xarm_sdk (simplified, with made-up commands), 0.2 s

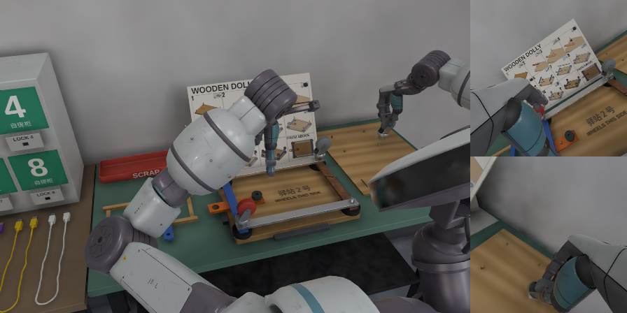R 899 -439 119, -1 -1 -100, 100 1 -1, 12, tips 22 40 153, 29 71 154, 5 73 155. L 688 86 212, 0 0 -100, -100 0 0, 119, tips 21 14 152, 30 -130 154, 6 -130 154. Base. Camera -89 341 771, 80 -19 -57, -25 -97 -3
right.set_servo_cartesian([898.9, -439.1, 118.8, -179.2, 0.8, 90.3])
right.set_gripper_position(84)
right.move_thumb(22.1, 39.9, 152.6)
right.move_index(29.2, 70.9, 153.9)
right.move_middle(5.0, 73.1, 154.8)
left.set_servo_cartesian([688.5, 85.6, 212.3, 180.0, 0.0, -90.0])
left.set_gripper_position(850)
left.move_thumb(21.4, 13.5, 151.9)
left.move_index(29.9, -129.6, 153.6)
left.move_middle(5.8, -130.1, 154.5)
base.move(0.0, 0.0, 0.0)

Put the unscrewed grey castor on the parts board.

right.set_servo_cartesian([900.7, -437.2, 112.3, -178.8, 1.5, 90.3])
right.set_gripper_position(0)
right.move_thumb(24.2, 64.2, 144.2)
right.move_index(29.4, 56.2, 148.0)
right.move_middle(6.4, 61.1, 148.7)
left.set_servo_cartesian([688.3, 85.6, 212.5, 180.0, 0.0, -90.0])
base.move(0.1, -0.2, 0.0)
